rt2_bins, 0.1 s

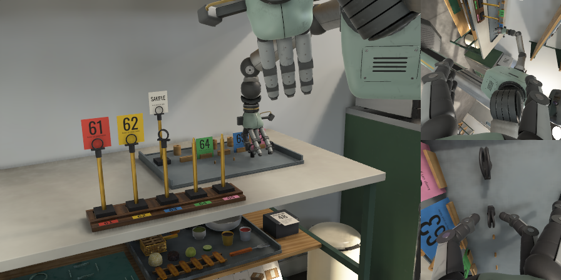R 472 -569 42, 0 0 -100, -68 73 0, 36, tips 0 -30 145, 23 102 129, 0 23 147, -23 103 129. L 207 366 495, 11 -87 -47, 24 -44 87, 126, tips 0 76 145, 23 -74 147, 0 -74 147, -23 -74 147. Base. Camera 101 1000 527, 31 -91 -27, -95 -31 -3

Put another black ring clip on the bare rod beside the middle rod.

0 128 128 126 128 128 128 192 128 128 128 128 131 126 128 135 129 128 129 126 128 128 128 128 128 128 0 128 128 128 128 128 128 128 128 128 128 128 128 128 128 128
